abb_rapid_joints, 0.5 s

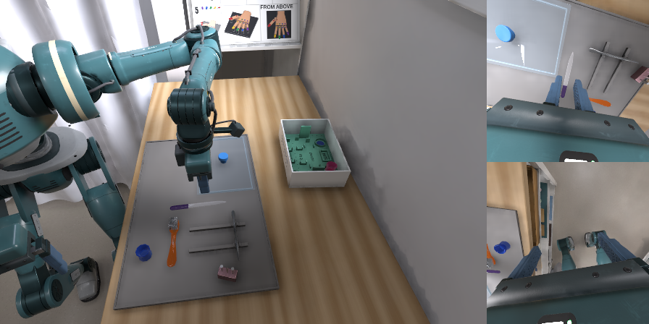R joints 88 5 -78 89 -92 102 -96, 413 54 92, 0 0 -100, 0 -100 0, 110. L joints -7 95 14 118 97 -94 100, 345 412 88, 1 2 -100, 94 -34 0, 23. Torso joints 269. Base. Camera 737 307 565, -62 33 -72, 46 89 1
T_ROB_R: MoveAbsJ [88.4,4.9,-78.1,88.9,-91.9,101.8,-96.4], vmax, fine, tool0;
T_ROB_R: g_MoveTo 110.0;
T_ROB_L: MoveAbsJ [-6.7,95.4,13.6,118.3,96.5,-93.8,99.6], vmax, fine, tool0;
T_ROB_L: g_MoveTo 23.4;
Set_torso [268.9];
Set_base [0.0,0.0,0.0];

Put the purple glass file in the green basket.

T_ROB_R: MoveAbsJ [88.4,4.9,-78.0,88.9,-91.8,101.8,-96.4], vmax, fine, tool0;
T_ROB_L: MoveAbsJ [-10.2,97.3,15.4,120.6,98.7,-90.6,102.8], vmax, fine, tool0;
Set_base [0.0,-0.1,0.0];
